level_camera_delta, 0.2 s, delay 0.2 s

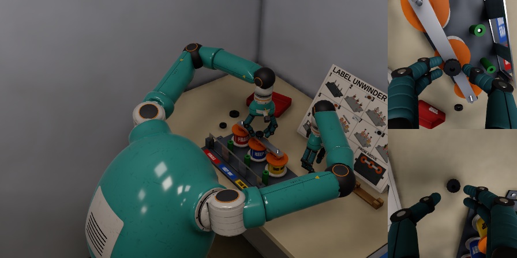R 400 1193 1280, 0 100 1, -73 1 -68, 37, tips 0 -28 145, 12 26 146, -12 26 146. L 214 1126 1377, 0 100 0, -100 0 -9, 32, tips 0 25 145, 12 -24 146, -12 -24 146. Base. Camera 2104, -1 63 78, 100 2 0

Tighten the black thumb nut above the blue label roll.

R500501500500500500499t500500500i500500500m500500500 L501499499500393499502t500500500i500499500m500499501 B500500500
